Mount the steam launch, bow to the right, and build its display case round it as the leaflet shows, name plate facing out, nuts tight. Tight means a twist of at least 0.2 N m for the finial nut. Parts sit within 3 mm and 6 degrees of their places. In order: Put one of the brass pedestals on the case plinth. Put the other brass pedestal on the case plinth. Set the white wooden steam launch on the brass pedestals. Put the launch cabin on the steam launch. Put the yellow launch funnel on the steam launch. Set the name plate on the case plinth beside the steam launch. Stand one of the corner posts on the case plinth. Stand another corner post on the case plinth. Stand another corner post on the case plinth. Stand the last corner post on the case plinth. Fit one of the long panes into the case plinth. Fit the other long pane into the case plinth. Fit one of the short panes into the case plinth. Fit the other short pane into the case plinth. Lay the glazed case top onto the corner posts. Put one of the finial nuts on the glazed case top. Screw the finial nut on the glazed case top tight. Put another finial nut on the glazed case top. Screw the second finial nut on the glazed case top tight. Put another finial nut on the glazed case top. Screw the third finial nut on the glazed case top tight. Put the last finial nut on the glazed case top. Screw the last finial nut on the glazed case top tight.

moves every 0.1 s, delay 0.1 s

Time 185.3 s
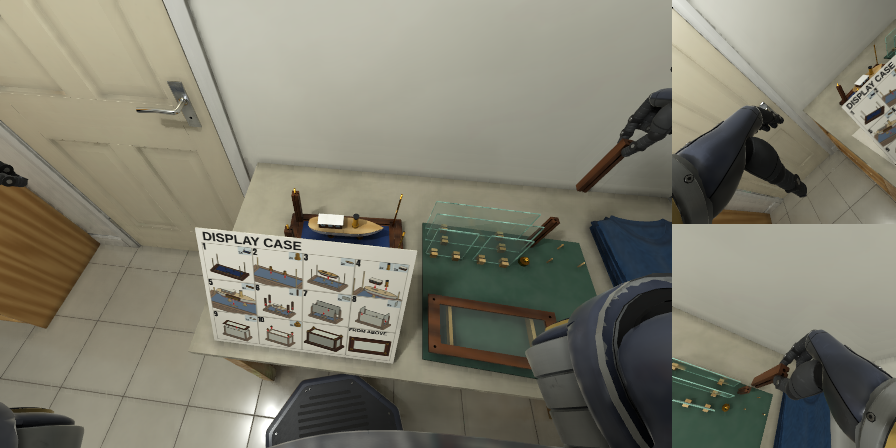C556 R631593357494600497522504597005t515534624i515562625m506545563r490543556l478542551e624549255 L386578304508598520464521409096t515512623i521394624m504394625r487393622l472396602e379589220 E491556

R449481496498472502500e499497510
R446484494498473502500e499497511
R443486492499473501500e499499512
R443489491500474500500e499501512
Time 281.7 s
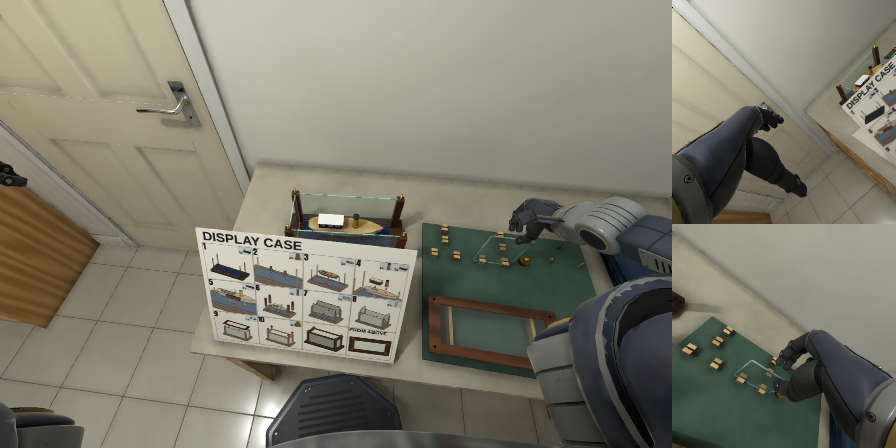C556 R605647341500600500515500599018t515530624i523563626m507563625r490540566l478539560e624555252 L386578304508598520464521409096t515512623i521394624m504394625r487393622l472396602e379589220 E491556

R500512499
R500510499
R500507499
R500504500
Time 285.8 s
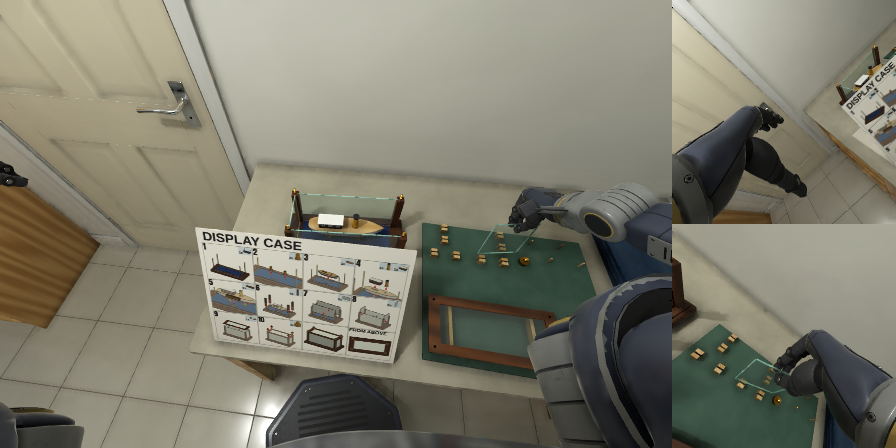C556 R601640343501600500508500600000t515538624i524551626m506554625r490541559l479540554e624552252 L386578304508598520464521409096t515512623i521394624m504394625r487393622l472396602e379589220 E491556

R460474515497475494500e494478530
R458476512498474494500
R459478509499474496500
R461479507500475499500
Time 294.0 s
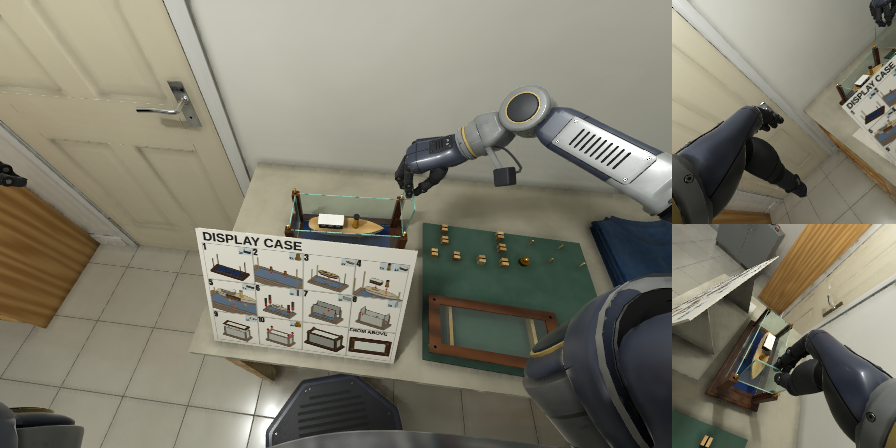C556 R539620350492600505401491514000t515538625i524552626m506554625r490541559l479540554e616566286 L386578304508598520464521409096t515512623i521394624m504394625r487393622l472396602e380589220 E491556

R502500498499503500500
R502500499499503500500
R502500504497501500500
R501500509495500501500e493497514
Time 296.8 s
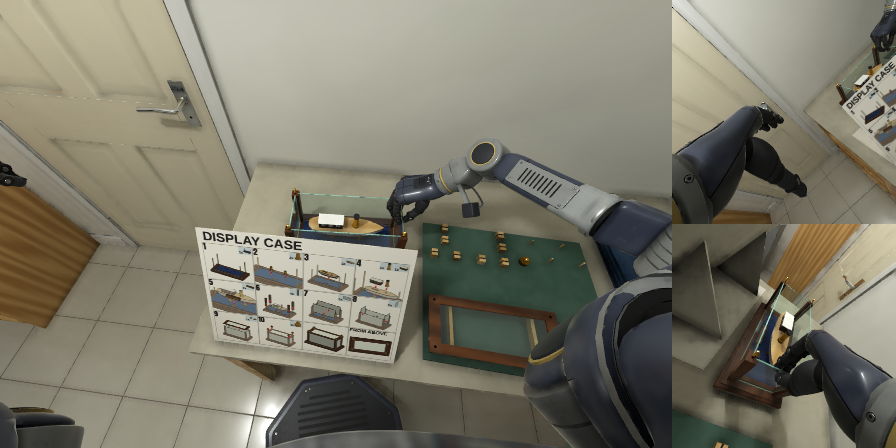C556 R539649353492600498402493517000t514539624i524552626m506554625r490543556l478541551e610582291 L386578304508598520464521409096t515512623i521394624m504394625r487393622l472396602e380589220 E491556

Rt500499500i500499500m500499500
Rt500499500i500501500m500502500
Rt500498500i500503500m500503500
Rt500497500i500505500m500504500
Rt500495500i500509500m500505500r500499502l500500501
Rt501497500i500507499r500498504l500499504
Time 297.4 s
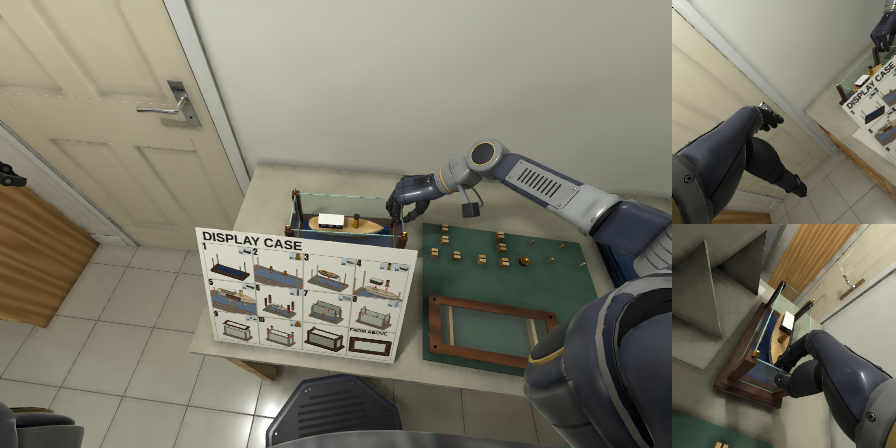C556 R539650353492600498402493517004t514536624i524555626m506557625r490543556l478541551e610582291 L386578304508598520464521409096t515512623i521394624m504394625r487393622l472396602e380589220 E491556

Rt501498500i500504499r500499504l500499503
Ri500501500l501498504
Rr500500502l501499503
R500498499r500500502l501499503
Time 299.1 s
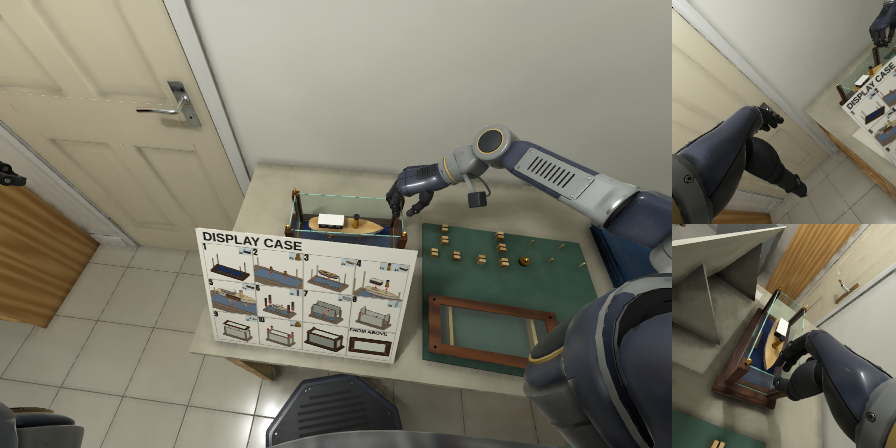C556 R539642353492600498402493518013t515533624i524561626m506561625r490540566l478539559e612577291 L386577304508598520464521409096t515512623i521394624m504394625r487393622l472396602e379589220 E491557

R501480499e499479501 L500480498e500479500
R500481499e499482501 L501481498e500482500
R500487499e499488501 L501487499e500487501
hold
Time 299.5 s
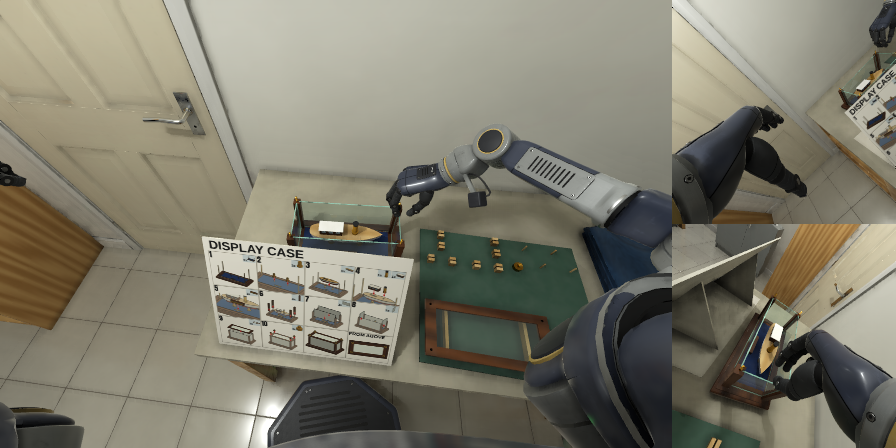C556 R539642353492600498402493517013t515533624i524561626m506561625r490540566l478539559e612577291 L386577304508598520464521409096t515512623i521394624m504394625r487393622l472396602e379590220 E491556

hold
hold
hold
hold
B499500497
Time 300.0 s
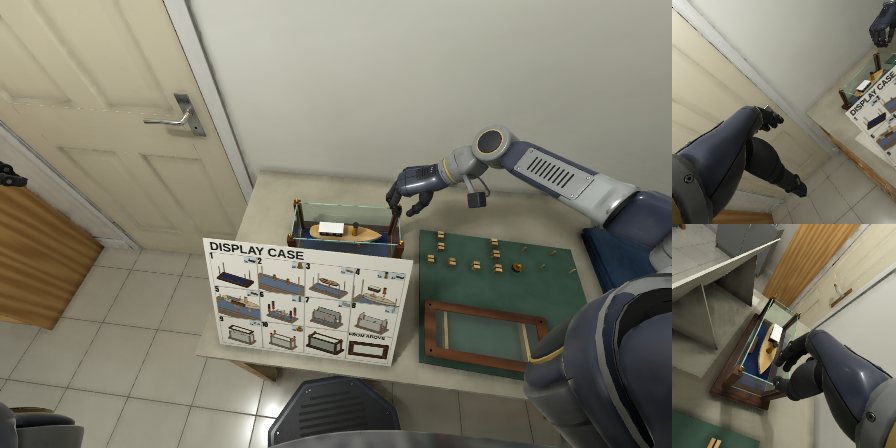C556 R539642353492600498402493517013t515533624i524561626m506561625r490540566l478539559e611577291 L386578304508598520464521409096t515512623i521394624m504394625r487393622l472396602e380589220 E491556

B493499486
L501499498 B485498468
B478498452
B474498443
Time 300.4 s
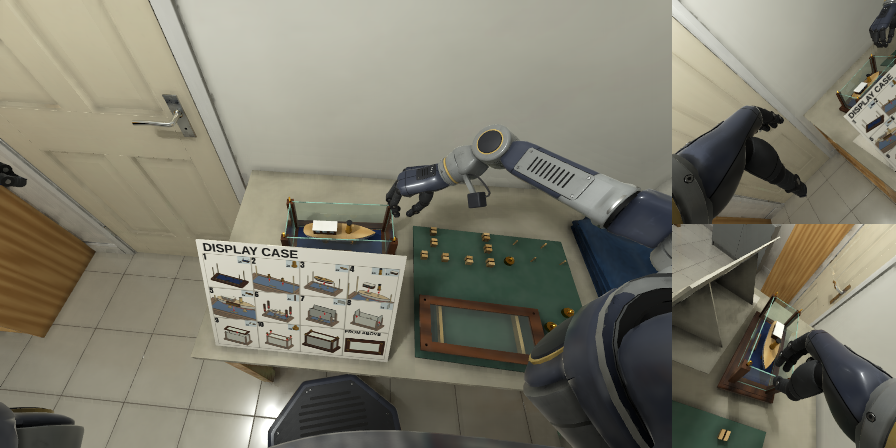C557 R539642352493600498402493517013t515533624i524561626m506561625r490540566l478539559e613577289 L386578303508598519464521409096t515512623i521394624m504394625r487393622l472396602e381589218 E492556

B473497441
B475497445
B480498456
B487499473
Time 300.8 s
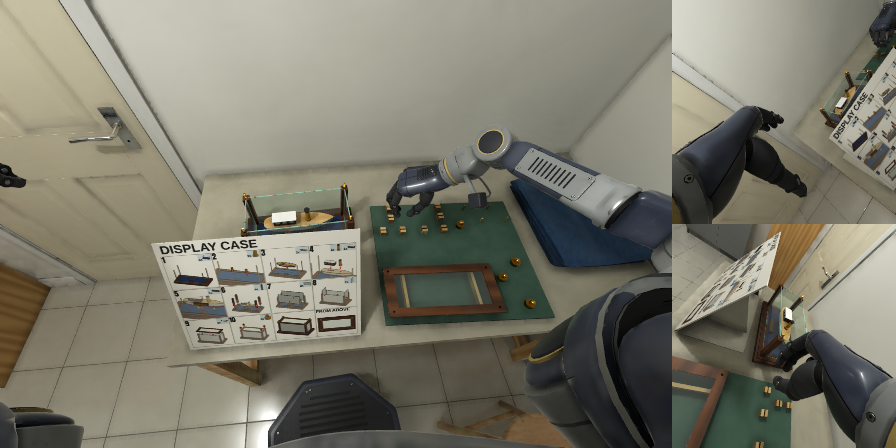C556 R539642353492600498402493517013t515533624i524561626m506561625r490540566l478539559e611577292 L386577303507598520464521409096t515512623i521394624m504394625r487393622l472396602e379589220 E491556

hold
hold
R499500501
hold
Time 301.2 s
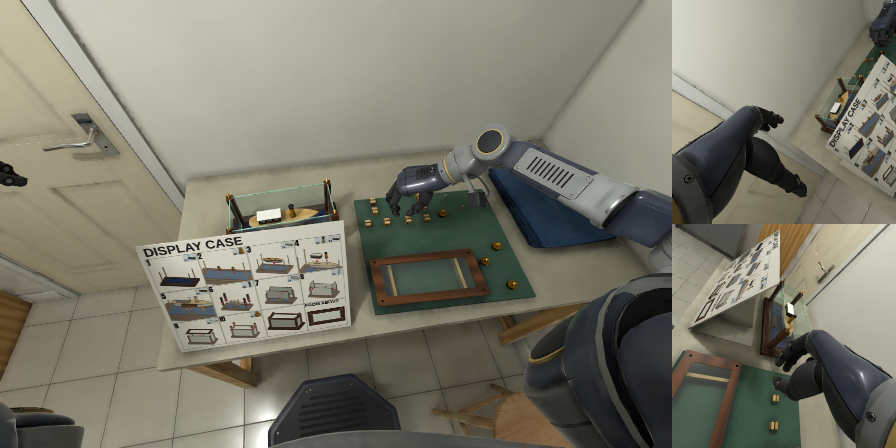C556 R539642354492600498402492517013t515533624i524561626m506561625r490540566l478539559e611577292 L386577304508598520464521409096t515512623i521394624m504394625r487393622l472396602e379589221 E491556

hold
hold
hold
hold
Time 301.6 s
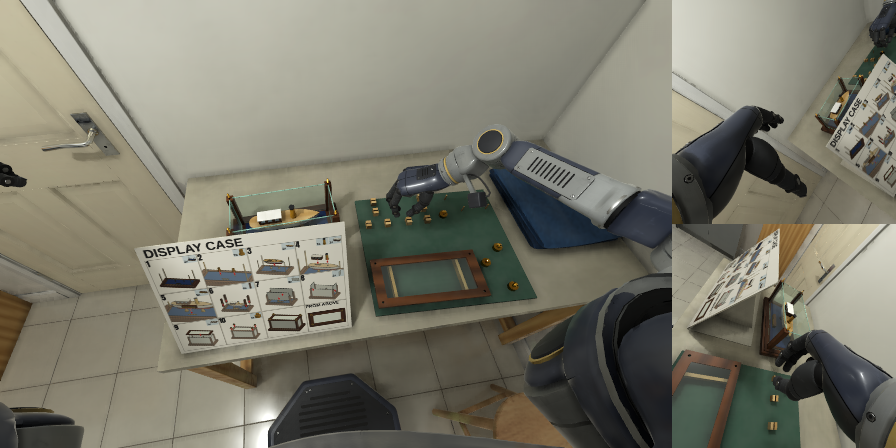C556 R539642353492600498402493517013t515533624i524561626m506561625r490540566l478539559e611577291 L386578303508598520464521409096t515512623i521394624m504394625r487393622l472396602e379589220 E491556

hold
R504501497500504499500 L506502503
R509502493500508498500 L514504507499499500500
R515502489499514496500 L526507513498498499500
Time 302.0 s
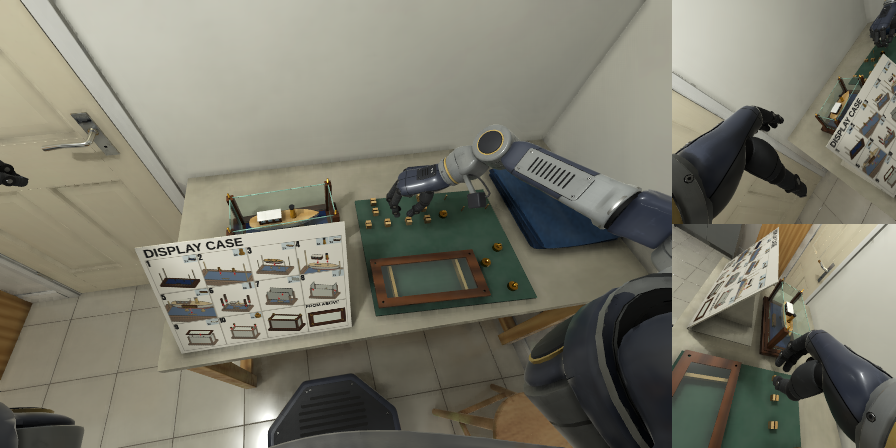C556 R539642353493600498402493518013t515533624i524561626m506561625r490540566l478539559e612577290 L386578304508598520465521409096t515512623i521394624m504394625r487393622l472396602e380590220 E491556

R520504487498520494500 L536509519498498499500
R525506487496524493500e512474485 L543512523496496498500e496498519
R527506488495525493500e510468490 L547513525494494497500t500496501i500504501m500504500r500504500l500503502e494494523
R529507491494526492500 L549514525493494496500m500505500r500505500e493492529
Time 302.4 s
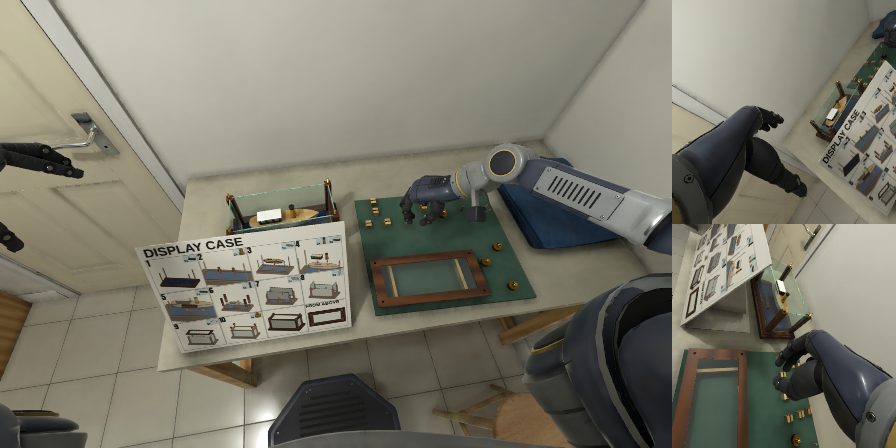C556 R548645348501600495412503547013t515533624i524561626m506561625r490540566l478539559e617569283 L401583313509598515469517407096t515512623i521394624m504394625r487393622l472396602e378590227 E491556

R530508493494526492500 L550514525493493496500t500492501i500507501m500508500r500508500l500506503
R531509494493527493500 L550514524493492495500t500487500i500513500m500512500r500512500l501509504
R532511495493528495500 L549514523493491494500t500488500i500512500m500512500r500512500l501508504
R531512497494528496500 L549514522493490494500t500498500i500499500m500501500r500505500l500504502
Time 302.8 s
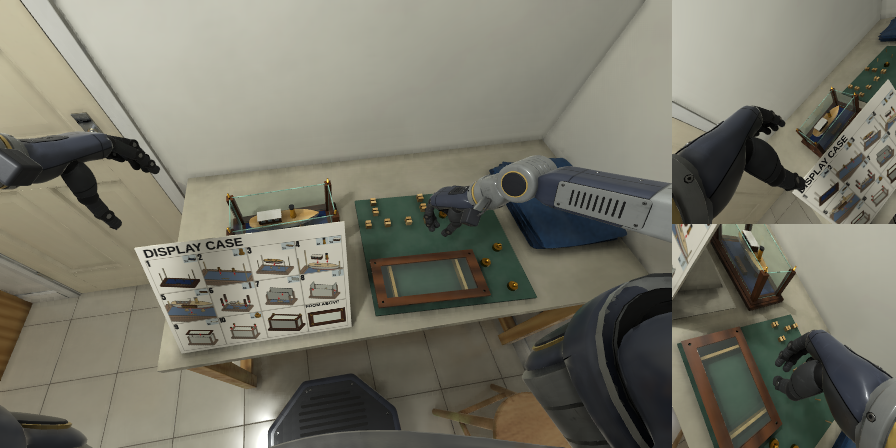C556 R562648344508598484438518577013t515533624i524561626m506561625r490540566l478539559e619556281 L423589324514599505480508402083t515502625i521405626m504404625r488403622l472403606e376586242 E491556

R529513497495528497500e499494502 L550515521492490494500t500483500i500507500m500506500r500504500l500505502e508490548
R526514497496528498500e499498502 L550516521492489494500t500494500i500502500m500501500l500503501
R523514497497528498500 L549516521493488494500t501482499i500509500m500506500
R519514496497529499500 L548517520494487495500t500506500i500500499m500501500
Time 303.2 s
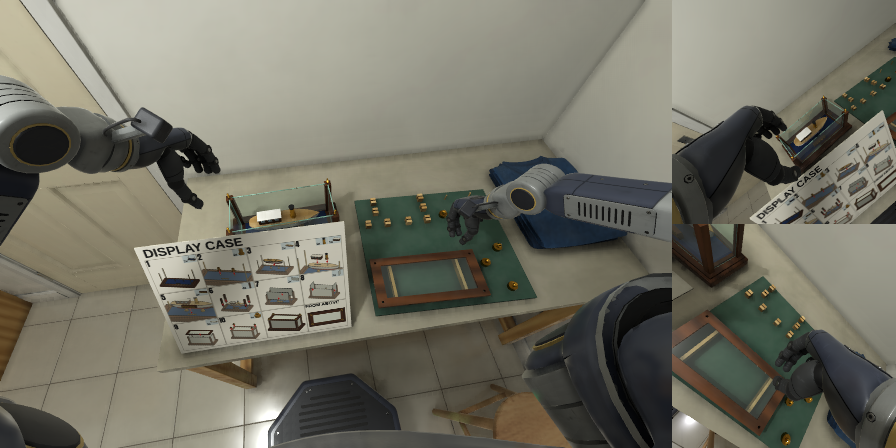C556 R575654343503596473477527593013t515533624i524561626m506561625r490540566l478539559e619554281 L446596334523597495496496400061t515488625i521413626m504411625r488411622l473410609e380582264 E491556

R517514496497530499500 L548519520494487496500m500501500
R515514496497529500500e500513501 L549519519495486496500i500497500e534500543
R513513496497529500500e499512502 L549519518495485497500e537500540
R511512495496530500500e499514502 L548521517495485498500e541501537
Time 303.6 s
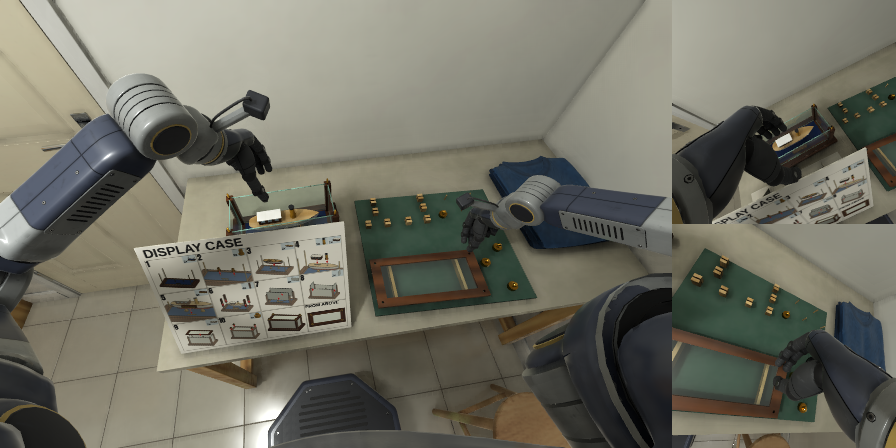C556 R582661342491595470520532593013t515533624i524561626m506561625r490540566l478539559e619559279 L468605343531595491515486402065t515492625i521413625m504413625r488412622l473412610e393582284 E491556

R509511495496529501500e499515501 L548523517495484498500e545501533
R509511495497529502500e499514500 L548524515496483499500e550501530
R509511494497529502500e499513500 L547525513495482501500e554501526
R508510493496529503500e499513499 L546527510494482502500e559501522
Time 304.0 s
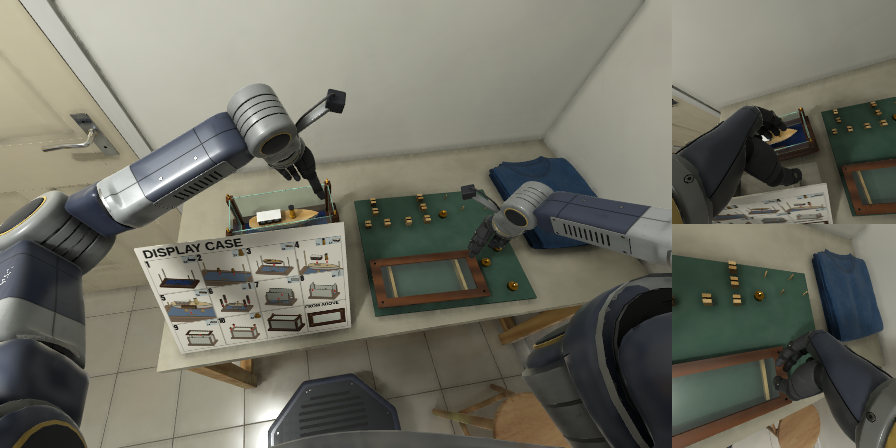C556 R586666340478593471553537576013t515533624i524561626m506561625r490540566l478539559e619565279 L487614351535593491535478409066t515493625i521412626m504413625r488412622l473412610e413582300 E491556

R508509494496529504500e499513498 L546529508494481503500e561501516
R507509494497528504500e499513497 L544533504493479503500e564502510
R506508493498526504500e499512495 L541536499492477503500e564503502
R504507494498523504500e499511495 L537539492492476502500e562505496
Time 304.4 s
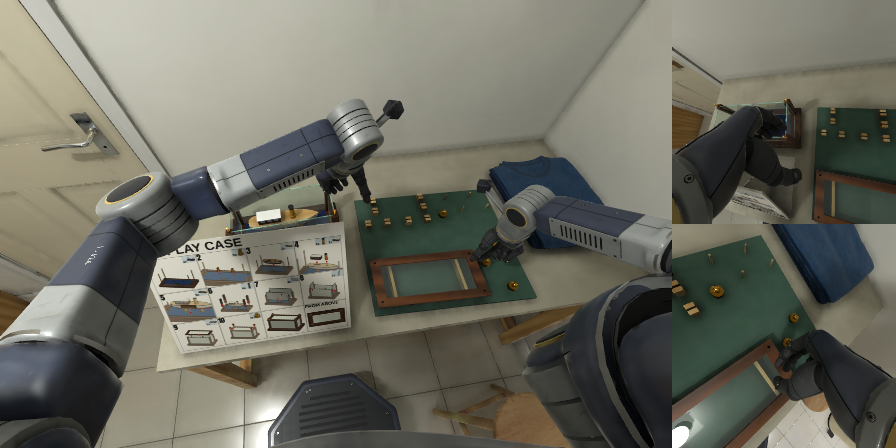C556 R590671338460590482581544539013t515533624i524561626m506561625r490540566l478539559e619570277 L511628356534594492564471429066t515493625i521412626m504413625r488412622l473412610e440582307 E491556

R504505495499519503500e499509497 L531541486491476501500
R502503495499513502500 L524543479492475498500
R501502497499508502500 L517544473493475497500
L510544468494475495500
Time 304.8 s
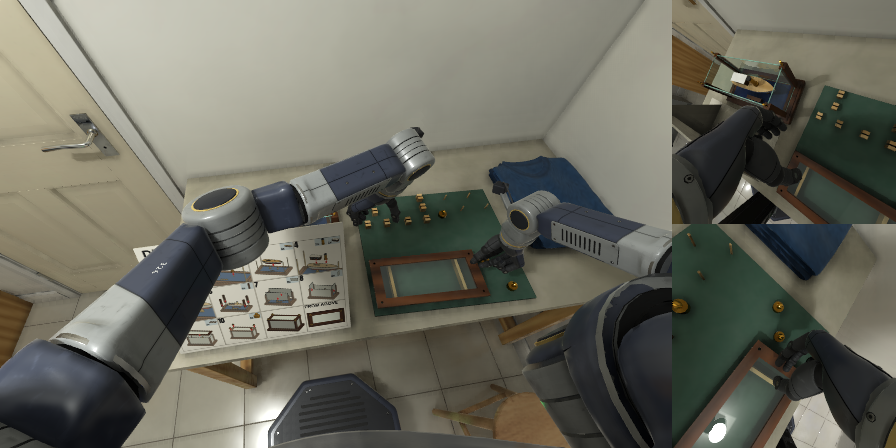C556 R591674336451587493586549513013t515533624i524561626m506561625r490540566l478539559e618574275 L525648351536593492585464462066t515493625i521412626m504413625r488412622l473412610e463586303 E491556

R498499499500501500500 L505543465495476493500
L500539465497478493500
R499499499 L498533467498481494500e487525488
L498524475499487495500e489517492
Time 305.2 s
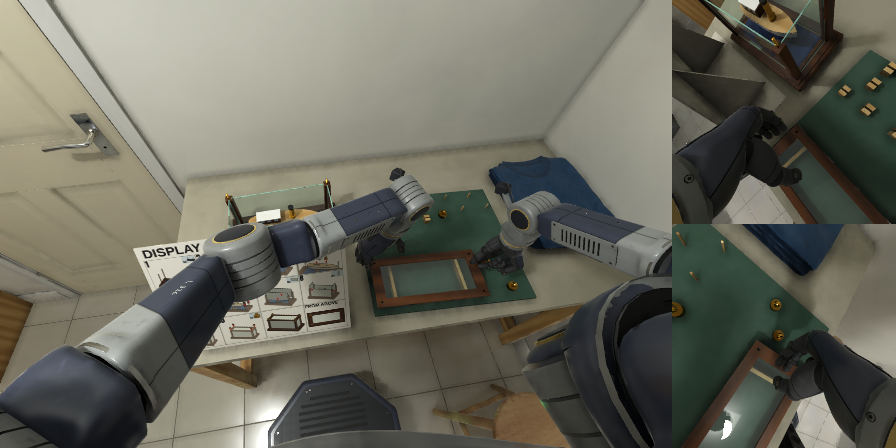C556 R591675336450586494586550510013t515533624i524561626m506561625r490540566l478539559e618575274 L529667336546589500589454497066t515493625i521412626m504413625r488412622l473412610e464599296 E491556

L498514484500492497500
L498506493
L499501497
L499499499500500500500
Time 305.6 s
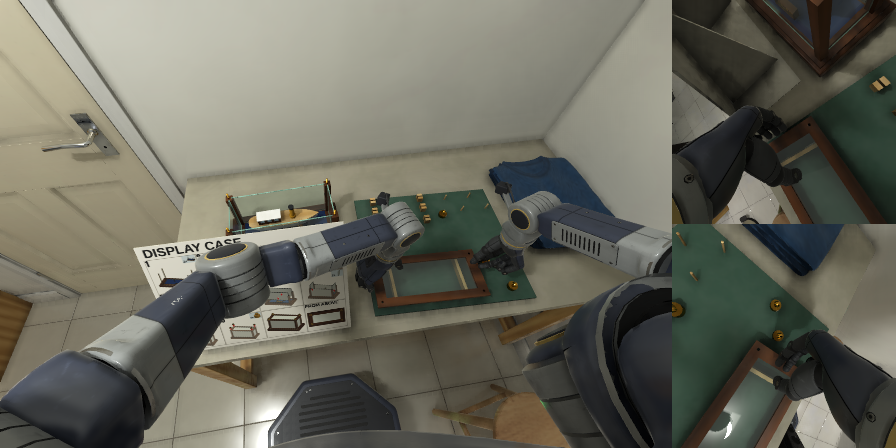C556 R591674337450586494586550510013t515533624i524561626m506561625r490540566l478539559e619575275 L529674329550587506586450510066t515493625i521412626m504413625r488412622l473412610e460604294 E491556

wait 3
L498499499
R498498498 L497499499
hold
R499499499
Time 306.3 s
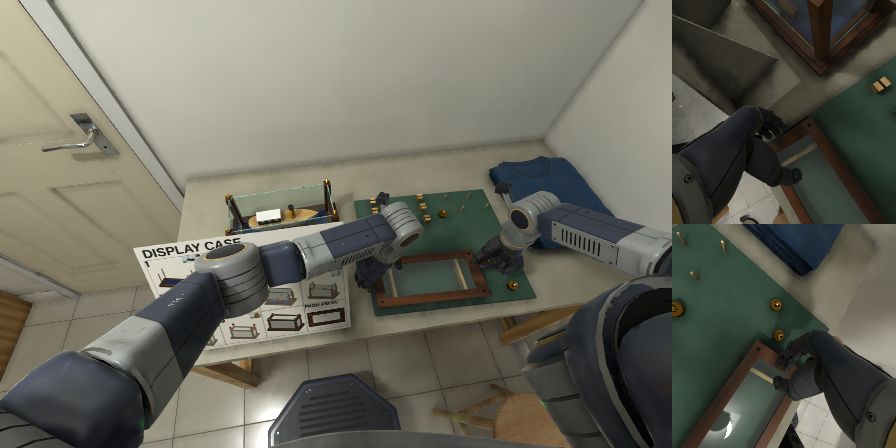C556 R591674336450586494586550510013t515533624i524561626m506561625r490540566l478539559e619575274 L529674329550587506586450510066t515493625i521412626m504413625r488412622l473412610e460604294 E491556

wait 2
Rt500499500i500502500
Rt500489503i500513503m500507502r500500503l501500501
Rt500474502i500528502m500522503r499501525l501498515
Rt500464500i498537499m499530503r497527550l499510538
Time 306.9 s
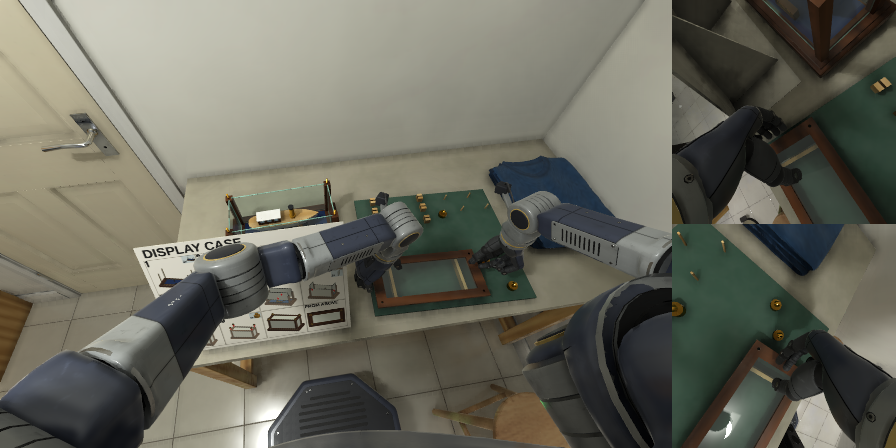C556 R591674336450586494586550510019t515530625i524566627m506562626r490540567l479539560e619575274 L528674329550587506586450510066t515493625i521412626m504413625r488412622l473412610e460604294 E491556

Rt500467497i497527497m498530500r497556549l494542546
Rt500480496i498516496m498525497r499556527l493562526
Ri499506498r500537505l493549504
Rr500518498l499522494
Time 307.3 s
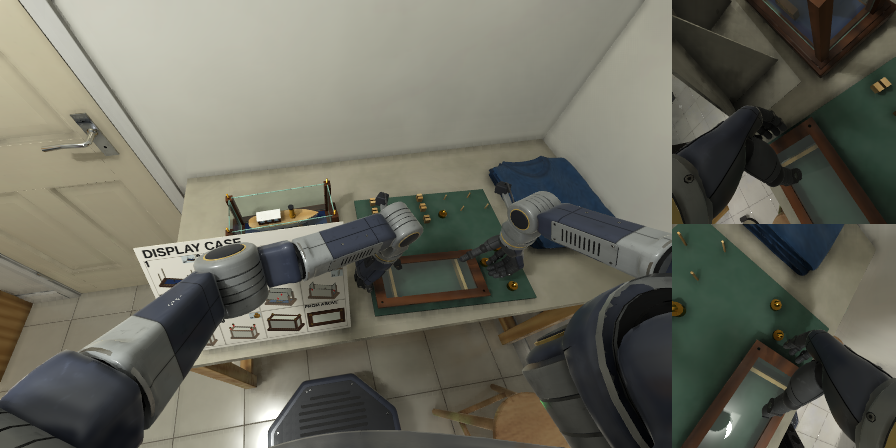C556 R591674336450586494586550510096t515490623i521604625m504603627r487595624l473589609e619575274 L528674329550587506586450510066t515493625i521412626m504413625r488412622l473412610e460604294 E491556

Rm500502499l500509495
Rt500505501i500496501m500496499r500499499l501501499 L499500499
R499500499 L499502499
R500501499t500508501i500493501m500492500r500492500l500498501 L500504499
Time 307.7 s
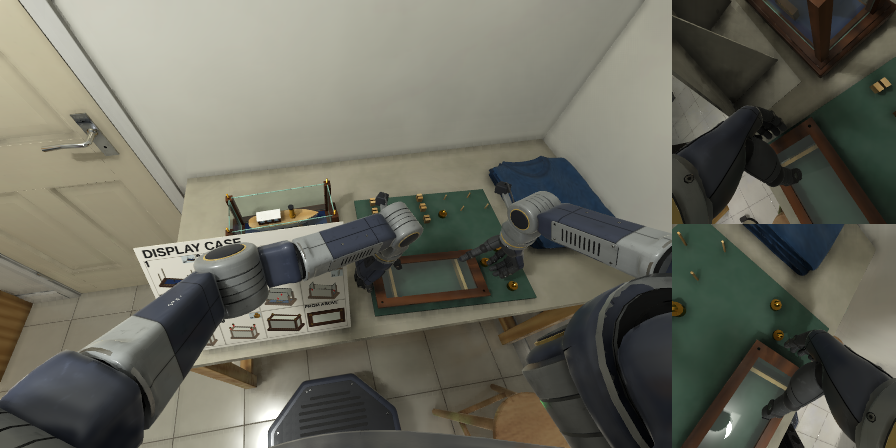C556 R591674336450586494586550510096t515490623i521604625m504605625r487605622l473599605e619575274 L528674329550587506586450510066t515493625i521412626m504413625r488412622l473412610e460604294 E491556

R500502499t500507500i500494500r500491500l499498501 L500508499
R500504499t500509500i500491500m500491500l499495502 L500511499
R499505499i500490500m500489500r500491500l500495502 L499513499
R499506500t500506500i500495500m500495500r500496500l500497501 L499513499
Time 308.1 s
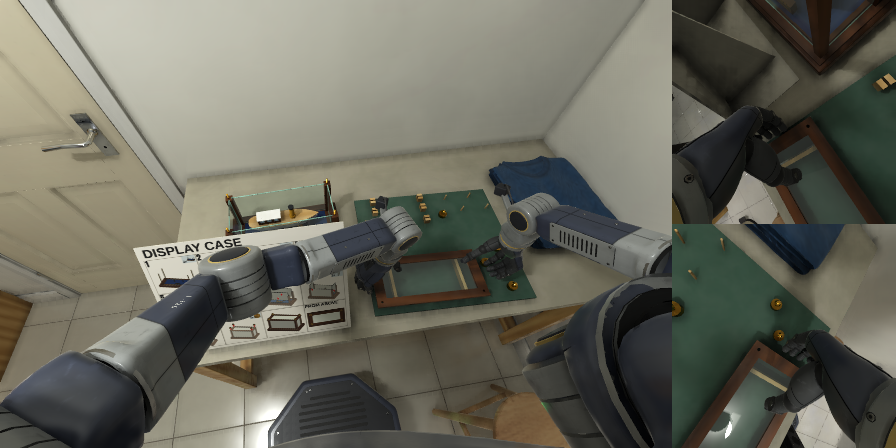C556 R591676336450586494586550510077t515501624i521593625m504594625r487594622l473591609e618576275 L529679330550587506586450510066t515493625i521412626m504413625r488412622l473412610e461605293 E491556

R499507500t500502500i500501500r500496500 L499511499
R499507499501499499500t500507500i500498500m500499500r500498500 L499509498
R500508499t500502500m500497500 L499506498
R500509499t500504500i500498500m500499500 L499504499
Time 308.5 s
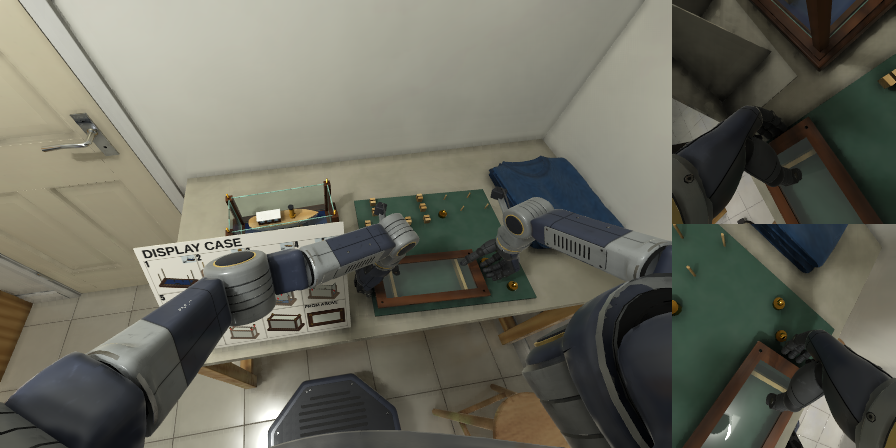C556 R591680337451587494586550511067t515507624i521589626m504590625r487589622l473588610e617578275 L529684329550587506586450510066t515493625i521412626m504413625r488412622l473412610e463606291 E491556

R499509499t500499500i500499500m500498500
R499508499m500499500
R499505499t500498500
R499503499
